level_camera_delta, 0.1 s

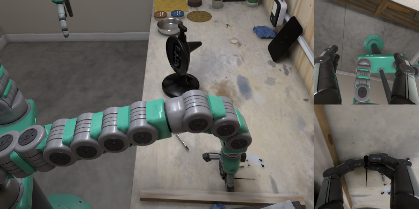R 199 846 515, 3 100 0, 2 0 100, 6, tips 0 -13 129, 12 11 130, -12 10 130. L -344 487 946, 0 100 0, 18 0 -98, 126, tips 0 75 145, 12 -74 147, -12 -74 147. Camera 845, -3 69 72, 100 4 0

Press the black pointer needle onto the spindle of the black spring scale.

R499502500500500500496t500501500i500499501m500495501 L500500500
